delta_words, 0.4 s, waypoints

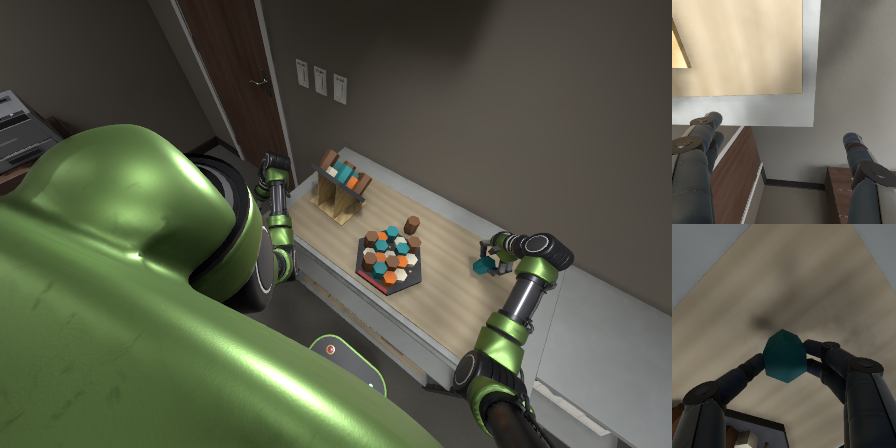R 522 731 317, 12 99 2, 26 -1 -96, 37, tips 0 -26 144, 12 28 147, -12 28 147. L -266 762 593, -6 97 23, -75 11 -66, 126, tips 0 75 145, 12 -74 147, -12 -74 147. Base. Camera 849, 0 84 54, 100 0 0

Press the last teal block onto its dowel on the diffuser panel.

R left 170 up 27 near 3 tipnear 1 ccw 24 close 15t500527489i500475492m500476492 L right 0 tipaway 0 B500500500
